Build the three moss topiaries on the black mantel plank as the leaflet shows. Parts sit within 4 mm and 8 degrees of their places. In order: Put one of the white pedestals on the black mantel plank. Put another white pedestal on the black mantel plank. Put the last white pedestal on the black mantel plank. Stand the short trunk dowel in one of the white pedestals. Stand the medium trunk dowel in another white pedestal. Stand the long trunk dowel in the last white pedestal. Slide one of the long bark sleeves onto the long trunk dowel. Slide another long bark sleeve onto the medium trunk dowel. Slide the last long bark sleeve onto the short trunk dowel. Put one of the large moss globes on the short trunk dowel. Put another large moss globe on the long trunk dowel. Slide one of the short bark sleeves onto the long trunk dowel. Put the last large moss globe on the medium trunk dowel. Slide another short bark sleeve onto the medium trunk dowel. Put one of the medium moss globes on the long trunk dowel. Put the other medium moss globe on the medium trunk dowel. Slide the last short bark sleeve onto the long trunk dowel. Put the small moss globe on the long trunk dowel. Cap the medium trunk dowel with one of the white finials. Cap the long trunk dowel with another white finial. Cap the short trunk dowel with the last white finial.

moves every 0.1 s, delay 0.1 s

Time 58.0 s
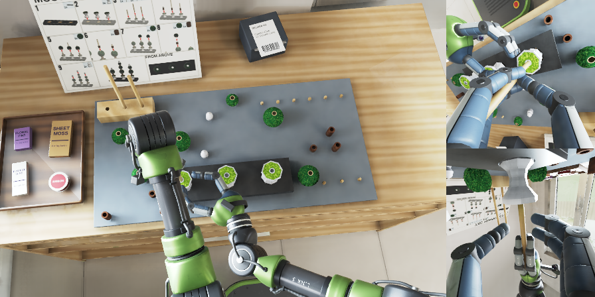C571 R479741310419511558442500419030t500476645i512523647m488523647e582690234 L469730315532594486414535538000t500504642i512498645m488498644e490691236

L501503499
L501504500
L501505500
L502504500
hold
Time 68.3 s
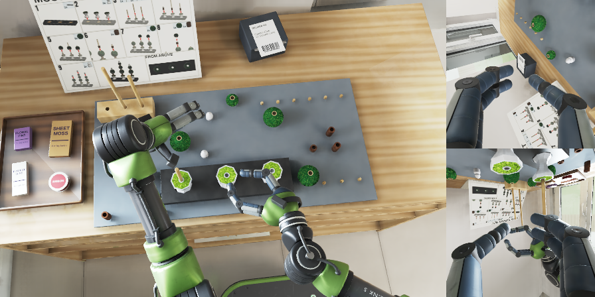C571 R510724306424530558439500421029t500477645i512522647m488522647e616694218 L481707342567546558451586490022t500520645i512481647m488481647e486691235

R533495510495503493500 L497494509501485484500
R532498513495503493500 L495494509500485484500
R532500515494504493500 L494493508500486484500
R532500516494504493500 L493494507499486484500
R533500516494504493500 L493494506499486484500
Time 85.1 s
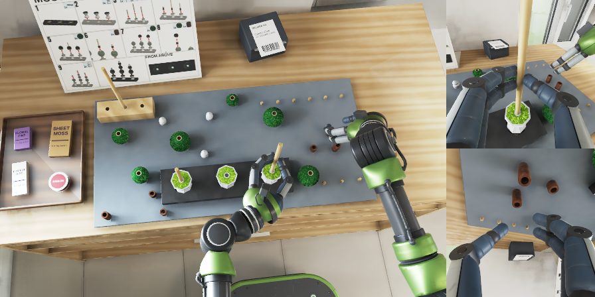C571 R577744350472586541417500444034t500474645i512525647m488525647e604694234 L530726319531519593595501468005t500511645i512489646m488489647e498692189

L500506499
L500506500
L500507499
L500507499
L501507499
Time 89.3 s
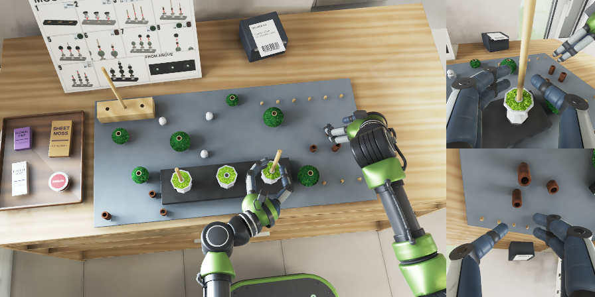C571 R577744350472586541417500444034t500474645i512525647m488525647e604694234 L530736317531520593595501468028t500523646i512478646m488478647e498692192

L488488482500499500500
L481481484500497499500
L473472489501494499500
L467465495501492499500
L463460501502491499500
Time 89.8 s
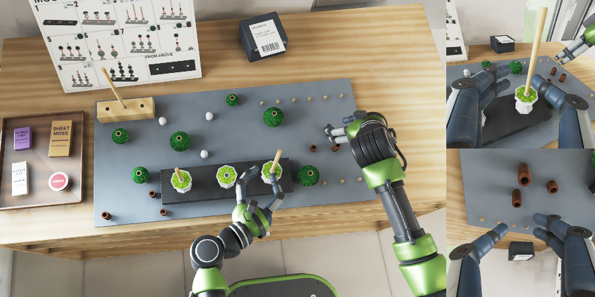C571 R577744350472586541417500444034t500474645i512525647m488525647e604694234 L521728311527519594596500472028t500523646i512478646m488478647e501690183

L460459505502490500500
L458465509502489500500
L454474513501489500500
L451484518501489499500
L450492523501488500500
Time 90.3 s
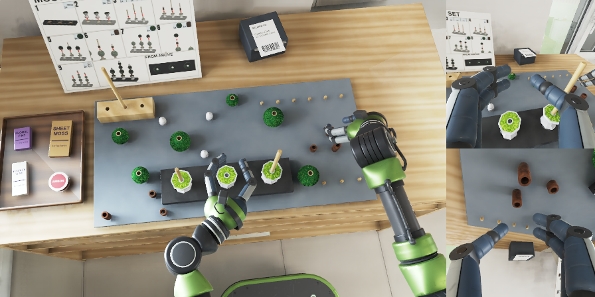C571 R577744350472586541417500444034t500474645i512525647m488525647e603694235 L502713315512517598599500488028t500523646i512478646m488478647e508689182

L450497526501488500500
L450499527501488500500
L450500526501488500500
L450501526501488500500
L450501526501489500500
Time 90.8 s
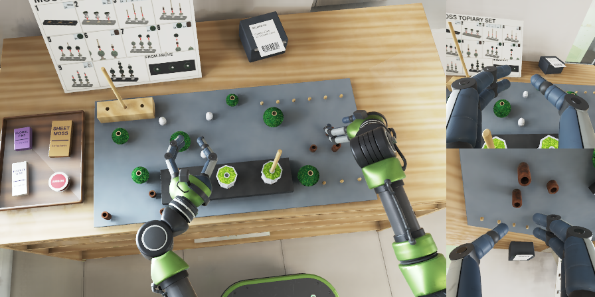C571 R577744350472586541417500444034t500474645i512525647m488525647e604694234 L478712327495516599600500506028t500523646i512478646m488478647e506693195

L450500527501489500500
L450501528501489500500
L451502528501489501500t500498500m500501500
L453509529501489501500t500497499i500501500
L458518531501491501500t500494498i500504499m500504499
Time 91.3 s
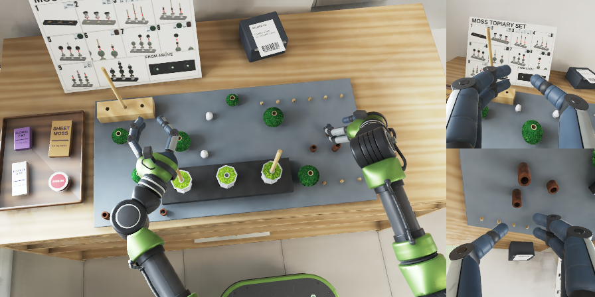C571 R577744350472587541417500444034t500474645i512525647m488525647e604694234 L454713340478514597598500522027t500522646i512478646m488478647e498694209

L464528531501492500500t500498500i500501500m500501500
L470534529501494500500t500496499i500503499m500503499
L474539528501495500500t500500501i500502501m500502501
L477542528501496501500t500498500i500502500m500502500
L479539527500496501500t500501501i500501501
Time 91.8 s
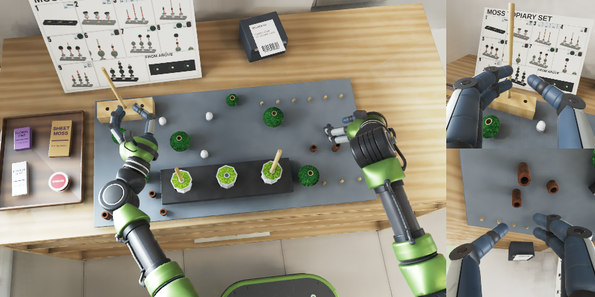C571 R576744350472587541417500444034t500474645i512525647m488525647e604694234 L437730356468511594595500533019t500518645i512482646m488482647e484691231

L482534523500497500500
L486527517500498500500
L490520512500498500500
L494512507
hold
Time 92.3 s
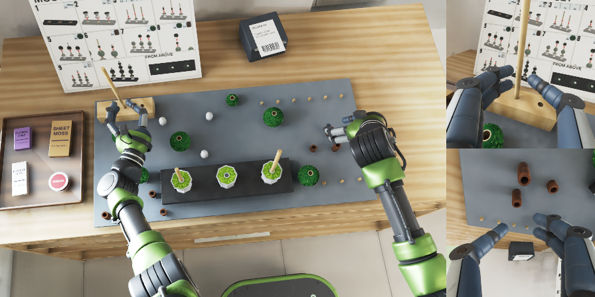C571 R576744350472587541417500444034t500474645i512525647m488525647e604694234 L431741363464510593593500536019t500519646i512482647m488482646e474684246

L500501500
hold
hold
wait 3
L502498498
hold
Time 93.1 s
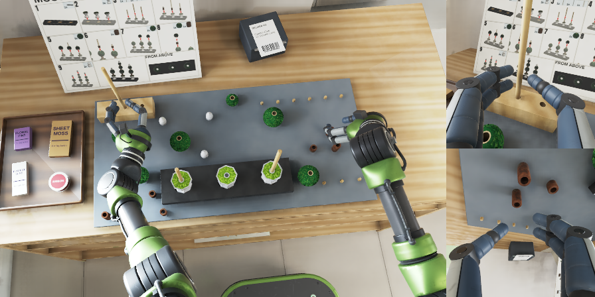C571 R576744350472587541417500444034t500474645i512525647m488525647e604694234 L431742364464511593593500536019t500519646i512482647m488482646e472683249

hold
hold
L500498500
L499497502
L498495504
L498492506
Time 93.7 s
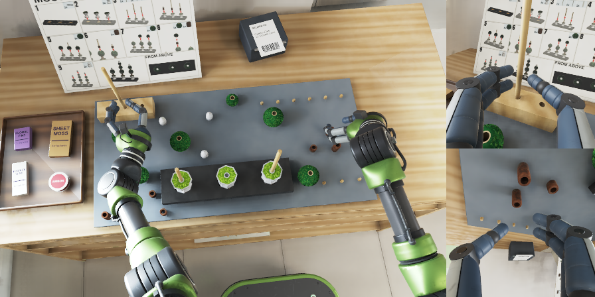C571 R576744350472587541417500444034t500474645i512525647m488525647e604694234 L430742364464510593593500536019t500519646i512482647m488482646e472683249

L498491508
L497490508500499500500
L497491507
L497492505
L499495503
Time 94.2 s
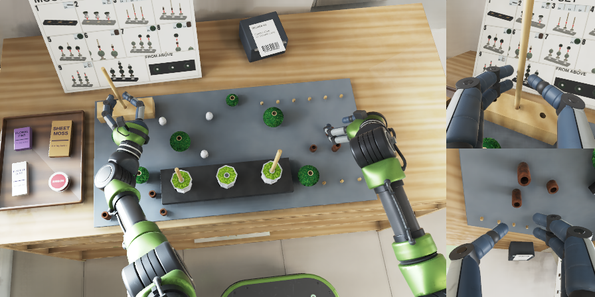C571 R576744350472587541417500444034t500474645i512525647m488525647e604694234 L429739368463511592593500537019t500519646i512482647m488482646e471681251

L500497501
hold
hold
Lt500495500i500506500m500505500
hold
Lt500494500i500506500
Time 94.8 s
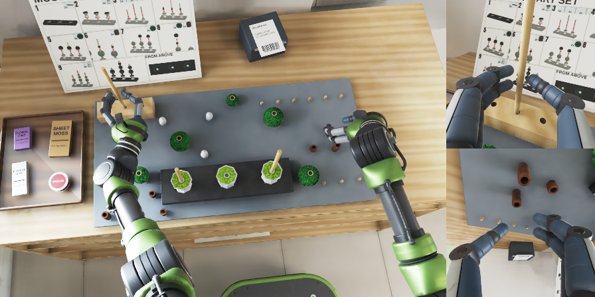C571 R576744350472587541417500444034t500474645i512525647m488525647e604694234 L428738369463511592593500537016t500517646i512484647m488484646e471681252

Lt500494500i500506500m500505500
Lt500494500i500506500m500505500
Lt500499499i500503499
Lt500497498i500503498m500501499
Lt500493497i500505497m500503498
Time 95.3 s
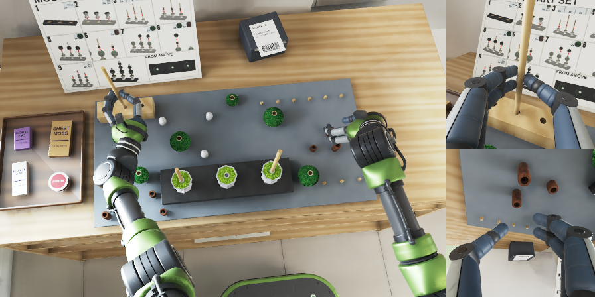C571 R576744350472587541417500444034t500474645i512525647m488525647e604694234 L428738369463511592593500537007t500512647i512489648m488488647e471681252

Lt500490496i500506497m500505497
Lm500505498
Lt500493497i500507498
hold
L501496499
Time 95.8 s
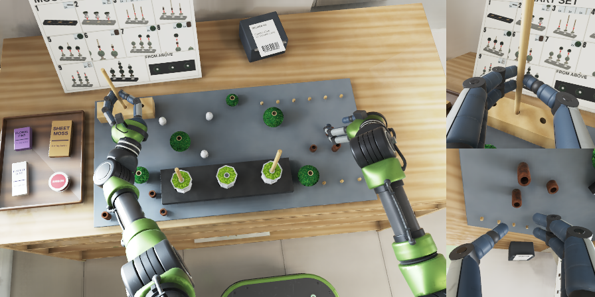C571 R576744350472587541417500444034t500474645i512525647m488525647e604694234 L428738369463511592593500537005t500511645i512489647m488488646e471681252

L501491500
L501484499
L501477498
L502473497
L502471497
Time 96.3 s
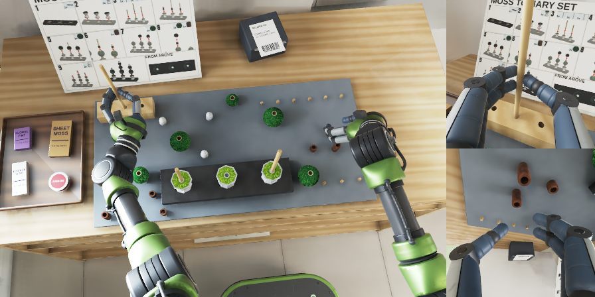C571 R576744350472587541417500444034t500474645i512525647m488525647e604694234 L429732369463511592593500537005t500511645i512489647m488488646e475685246

L507469493500501500500
L517466487499503500500
L528464479498505500500
L536464473498507499500
L541470470498508499500
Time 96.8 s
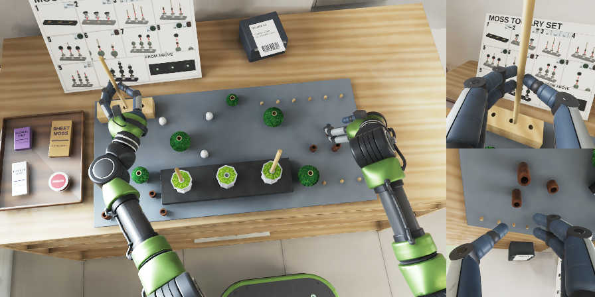C571 R576744350472587541417500444034t500474645i512525647m488525647e604694234 L435718364467513593594500533005t500511645i512489647m488488646e484691232

L545477470499509500500
L547486470499510500500
L548493469500510500500
L549497468501510500500
L550499468501511500500
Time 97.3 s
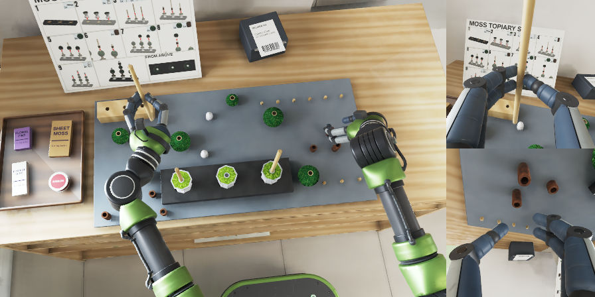C571 R577744350472587541417500444034t500474645i512525647m488525647e604694234 L456710350481516597598500520005t500511645i512489647m488488646e494694216

L550500468501511500500
L549501467500511500500
L549502466500511500500
L548502465500511500500
L545503466501510500500
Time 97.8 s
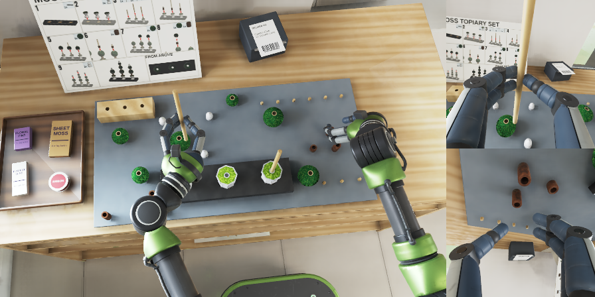C571 R577744350472586541417500444034t500474645i512525647m488525647e604694234 L477711337495516599600500505005t500511645i512489647m488488646e501694204

L540504468501508500500
L534507471501506500500
L527508473500505500500
L521509476500504500500t500494498i500507497m500506498
L517508479
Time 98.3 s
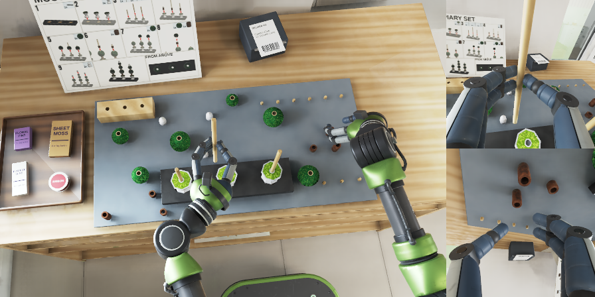C571 R577744350472586541417500444034t500474645i512525647m488525647e604694234 L496713322507515599600500492005t500511645i512489647m488488646e506691188

L513507483500502500500
L510505487
L506503492
hold
L501500498
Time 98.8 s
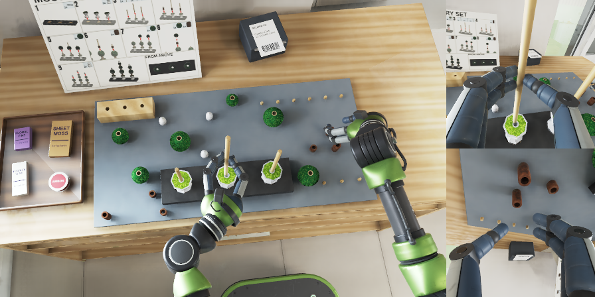C571 R577744350472586541417500444034t500474645i512525647m488525647e603694234 L501716316510515598600500490005t500511645i512490647m488488646e507690184

hold
hold
L500500499501500499500
L499502499
L499503499501500498500
L499504499
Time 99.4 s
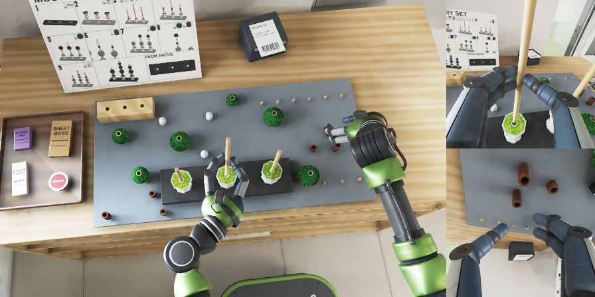C571 R577744350472586541417500444034t500474645i512525647m488525647e603694234 L501717316510515598600499490005t500511645i512490647m488488646e507690184

L500504499
L500503499
L500503499
L500503499
L500503499
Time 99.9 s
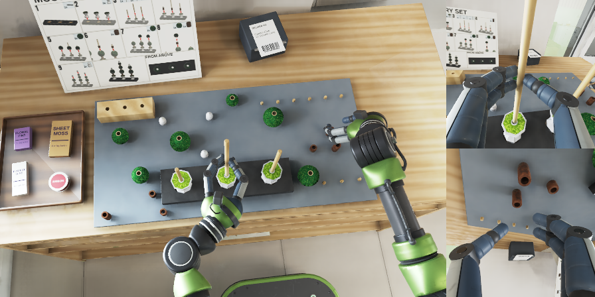C571 R577744350472586541417500444034t500474645i512525647m488525647e604694234 L501719316510514598599498490005t500511645i512490647m488488646e507690184

L500503499
L500504499
L501505499
L500506499
L500506499
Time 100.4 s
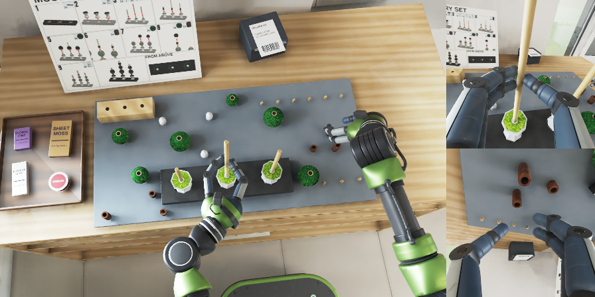C571 R577744350472586541417500444034t500474645i512525647m488525647e604694234 L501721316510514598599498490005t500511645i512490647m488488646e507690185

L500506499
L500506499
L500506499
L500506499
L500505499
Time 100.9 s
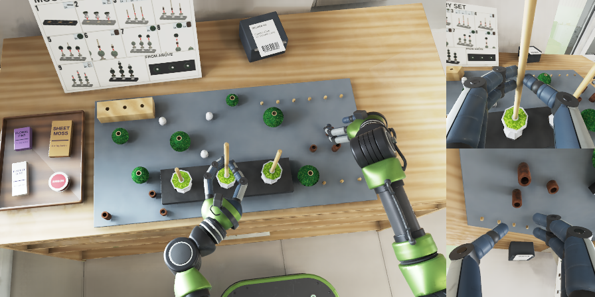C571 R577744350472586541417500444034t500474645i512525647m488525647e604694234 L501724316510514598599498490005t500511645i512490647m488488646e507690185

L500506499
L500506499
L500506499
L501506500
L501506500
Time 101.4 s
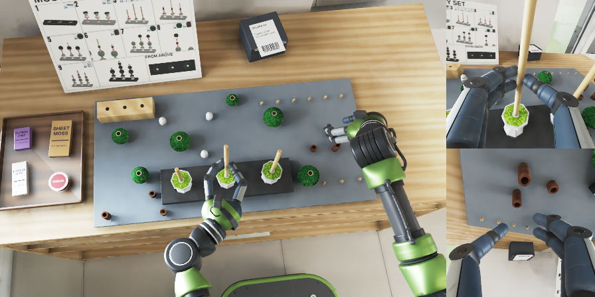C571 R577744350472586541417500444034t500474645i512525647m488525647e604694234 L501727316510514598599498490005t500511645i512490647m488488646e507691186

L501507500
L500506499
L500506499
L500505499
L500504499
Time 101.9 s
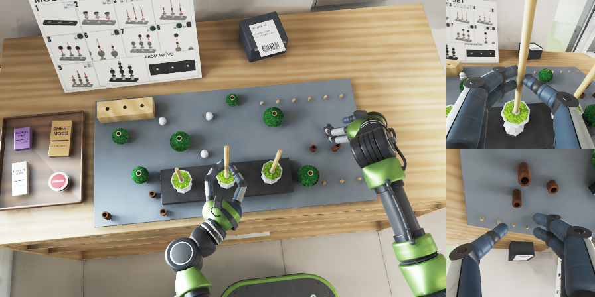C571 R577744350472586541417500444034t500474645i512525647m488525647e604694234 L501730316510514598599498490005t500511645i512490647m488488646e506691188

L500502499
L500501499
L500501499
L500501499
L501502499
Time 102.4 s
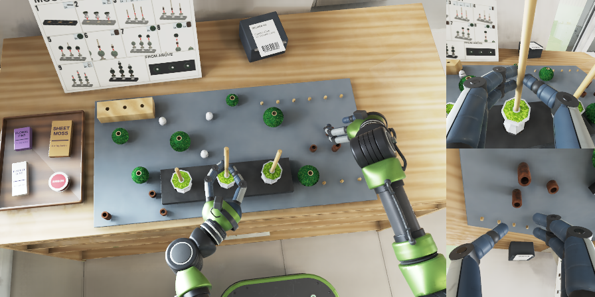C571 R577744350472586541417500444034t500474645i512525647m488525647e604694234 L501731316510514598599498490005t500511645i512490647m488488646e506691188

L501502499m500507497
L501502499
L500499499
hold
hold
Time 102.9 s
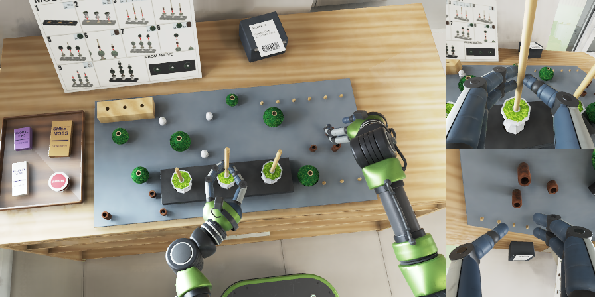C571 R577744350472586541417500444034t500474645i512525647m488525647e604694234 L501732316510514599599498490005t500511645i512490647m488489646e506691188

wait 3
Lt500495498i500505498m500505498
Lt500498499i500502499m500502499
Lt500501500i500499500m500499500
Lt500502500i500498500m500498500
Lt500503500i500497500m500497500
Lt500504500i500496500m500496500
Lt500510500i500490500m500491500
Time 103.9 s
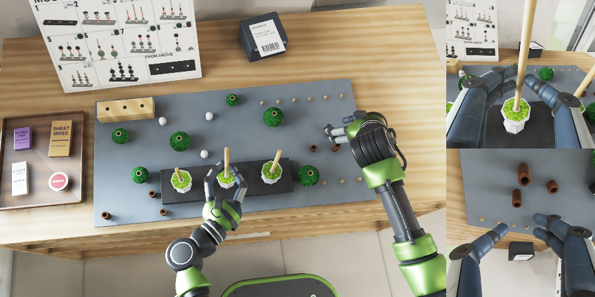C571 R577744350472586541417500444034t500474645i512525647m488525647e604694234 L501732316510514598599498490009t500514646i512488647m488487646e506691188

Lm500493500
Lt500506500
hold
Rt500499500i500501500m500501500 Lm500499500
R500500500499500499500 L500500494
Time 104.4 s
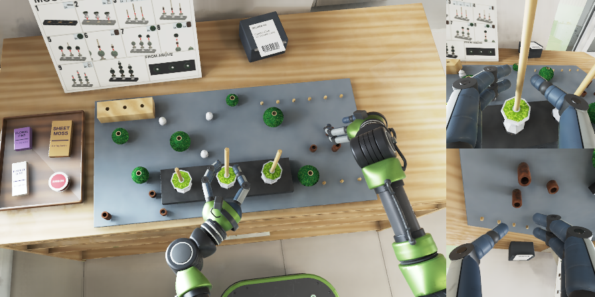C571 R577744350472586541417500444034t500474645i512525647m488525647e604694234 L501732316510514598599498490027t500523646i512478647m488479646e506691188

R500501500498500498500 L500500487
R500502500496501497500 L500501481
R500502500495501497500 L501500484
R500501500496501498500
R500500500498500499500
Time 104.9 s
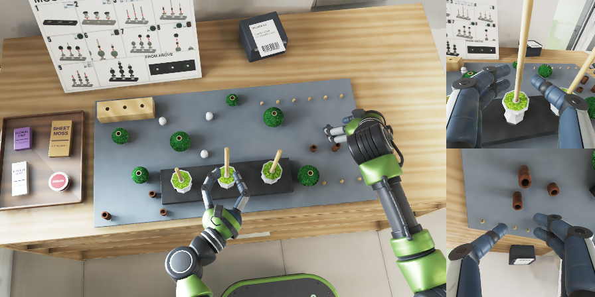C571 R577745350475589538417500444036t500473645i512526647m488526647e603693237 L501732311510514598599498490028t500523646i512478647m488478646e508690185

L500500499
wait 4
L500500499
hold
hold
hold
R500500500499500499500 L500498499497499500500
